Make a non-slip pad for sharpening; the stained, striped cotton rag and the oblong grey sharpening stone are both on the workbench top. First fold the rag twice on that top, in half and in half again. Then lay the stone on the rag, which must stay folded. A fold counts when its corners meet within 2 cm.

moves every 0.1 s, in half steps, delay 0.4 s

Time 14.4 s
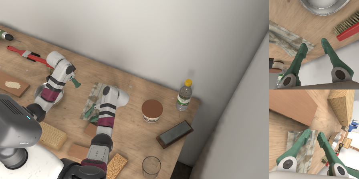C555 R448792416429570492431432525022e470749361 L428775458519596519434498575044e397751398

R458498507497500508500
R470506505
R477510504
R486514502
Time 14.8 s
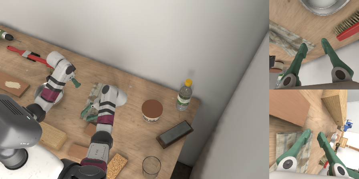C555 R441791417422561489438426527022e470746364 L428775458519596520434497575044e397751398

R493514501
hold
hold
hold
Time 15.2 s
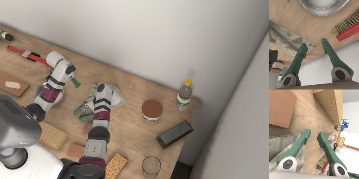C555 R433792419420558488441424528022e468742367 L428775458519596519434497575044e397751398

R503480500502500499500
R511458504504502499504 L503500497500502500500
R531446508509508498500 L519506494500506497500
R553446513513514494510 L538512489499512493500
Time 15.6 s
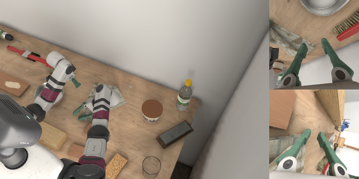C555 R432793419420558488441424528022e467741367 L428775458519596519434498575044e397751398

R574452516516520488500 L557516483498516489500
R585458519518522487509 L570518480498520489500
R594462520520524486500 L580518479500524487500
R599466517520528483510 L587516478501526486500
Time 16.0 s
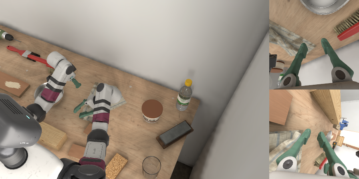C555 R435786420420560493440424527024e467746363 L430776458520596519436498577044e398751398

R603468512518528482500 L591510474504526489500
R605470505518528482509 L594506472505528490500
R606474501517530480500 L596508473505528488500
R608478497516532479509 L594514475505526488500
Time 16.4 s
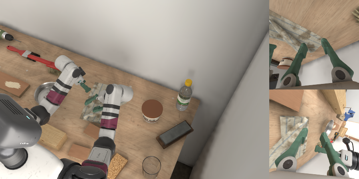C555 R453776424428567514437427527040e474751358 L444780454530594514448504585044e403751395

R608482491513532475500 L588522477505524485500
R606486485512532474509 L581528478504524480500
R605490478509532474500 L567528482503520482500
R604492471506532471507 L548522488502514487500
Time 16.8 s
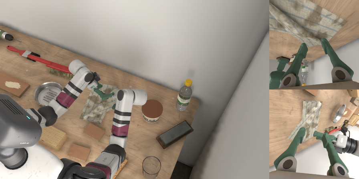C555 R476770425444573538433433531053e484755352 L465782448540591508468506594044e412746392

R603498464503532466500 L529512494503508492500
R601504458500532466503 L513506497
R600508454497534466500 L504502499500500497500
R597512451494534463500
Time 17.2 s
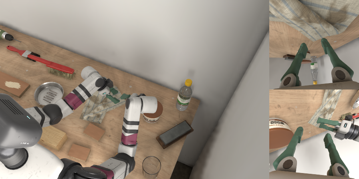C555 R500766422470578556430443543066e493757344 L482788443551586502485506599044e418741392

R592520447490532461500
R588526448487532464500
R583534452487530464500
R576540456486528465500
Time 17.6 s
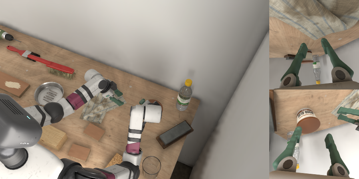C555 R523767413504580559431460560073e497760337 L487790442555584501489506599044e419739392

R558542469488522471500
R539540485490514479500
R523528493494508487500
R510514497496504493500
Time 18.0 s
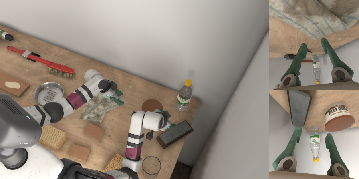C555 R542772401539579548439483577073e495763332 L487790442555583501489506599044e419739392

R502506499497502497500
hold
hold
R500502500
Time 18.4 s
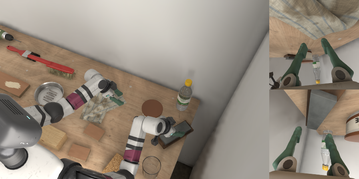C555 R552779397556574537447498585073e492765330 L487790442555583501489506599044e419739392

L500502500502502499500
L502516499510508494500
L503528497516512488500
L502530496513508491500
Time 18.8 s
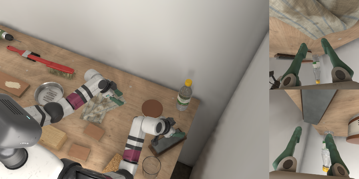C555 R553780397558574535448500585073e491765331 L487790442555583501489506599044e419739392

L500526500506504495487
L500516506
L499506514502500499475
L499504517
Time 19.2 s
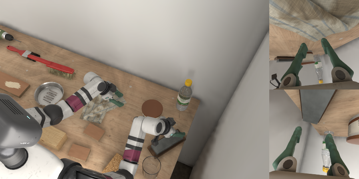C555 R553780397557574535448500585073e491765331 L487793442559581504494500600044e418742390

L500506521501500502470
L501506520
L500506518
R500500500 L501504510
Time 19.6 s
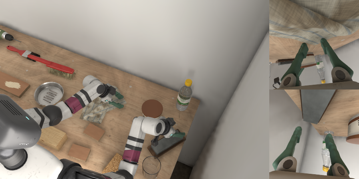C555 R552780396558574535448500585073e491765331 L487796442561579504497497600038e418742391

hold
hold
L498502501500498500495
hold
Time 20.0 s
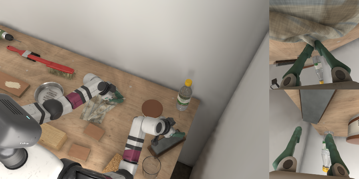C555 R553780397557574535448500585073e491765331 L487797446561579505497497600005e419737395

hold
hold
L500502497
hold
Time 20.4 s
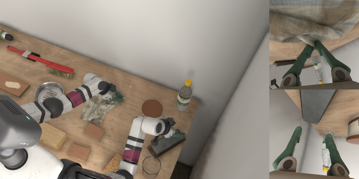C555 R552780396557574535448500585073e491765331 L487797447561579505496496600005e419736396

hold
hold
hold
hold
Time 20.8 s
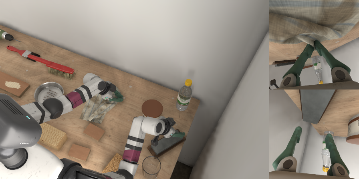C555 R552780396557574535448500585073e491765331 L487797447561579506496496600002e419737395

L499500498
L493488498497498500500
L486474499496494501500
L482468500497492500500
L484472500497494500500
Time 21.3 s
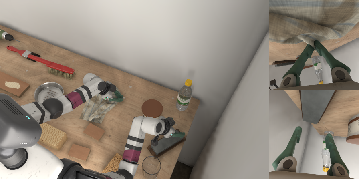C555 R552780396557574535448500585073e491765331 L487797447561579506496496600002e419737395

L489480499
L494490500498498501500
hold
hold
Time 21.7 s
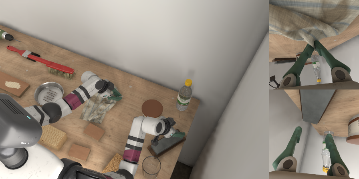C555 R553780396557574535448500585073e491765331 L484793447560579507492498600002e416742393

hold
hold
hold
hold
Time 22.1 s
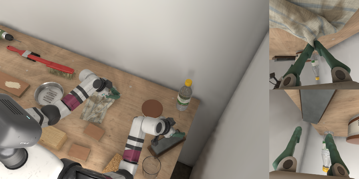C555 R553780396557574535448500585073e491765331 L483790446560580507490499599002e415744392

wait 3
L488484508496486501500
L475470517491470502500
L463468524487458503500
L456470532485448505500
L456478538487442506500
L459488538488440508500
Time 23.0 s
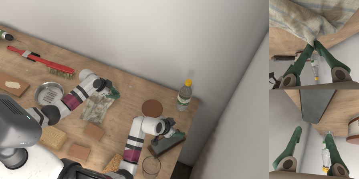C555 R553780396557574535448500585073e491765331 L482789447559580508486500599002e415744392

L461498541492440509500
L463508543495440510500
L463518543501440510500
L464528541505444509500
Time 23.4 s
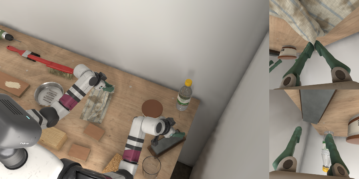C555 R552780396557574535448500585073e491765331 L473782454551583521450509586002e413746391

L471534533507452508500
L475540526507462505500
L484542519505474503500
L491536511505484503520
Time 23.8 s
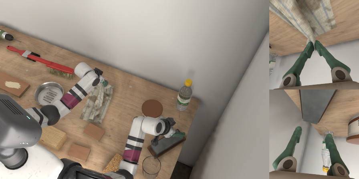C555 R553780396557574535448500585073e491765331 L465784463532587537417507555002e415744392

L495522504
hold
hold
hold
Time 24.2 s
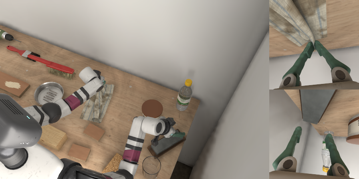C555 R552780396557574535448500585073e491765331 L459792469516587547404502529002e417741393

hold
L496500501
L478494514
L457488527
